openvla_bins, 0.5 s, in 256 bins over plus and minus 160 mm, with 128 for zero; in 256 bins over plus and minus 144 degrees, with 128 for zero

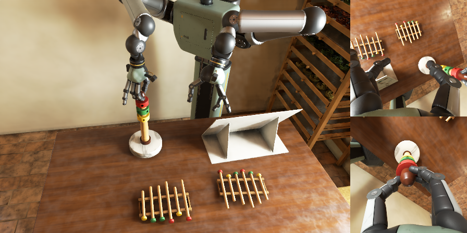R -153 -96 1123, -2 76 65, -54 55 -64, 24, tips 0 -23 144, 23 10 146, 0 19 146, -23 78 145. L 106 -53 989, -31 91 29, -94 -34 6, 81, tips 0 51 145, 23 -102 129, 0 -48 146, -23 -103 129. Base. Camera 1036, 2 -73 -68

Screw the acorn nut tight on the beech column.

128 128 127 128 127 127 54 128 108 136 128 142 134 128 145 134 128 128 128 128 128 128 128 128 128 165 128 128 128 128 128 128 128 128 128 128 128 128 128 128 128
